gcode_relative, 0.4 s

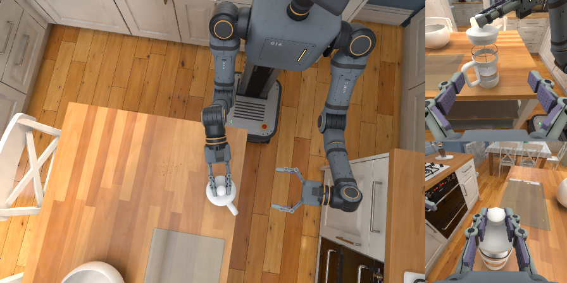R 620 -144 1198, 91 25 -34, 26 -96 0, 30. L 585 30 1148, -1 -97 -25, -100 1 0, 106. Camera 625 -173 2062, -17 -3 -98, -16 99 0

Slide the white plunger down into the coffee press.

T1 G91 G1 X0.4 Y-0.1 Z-10.8 A0.0 B0.0 C0.0 S26.7
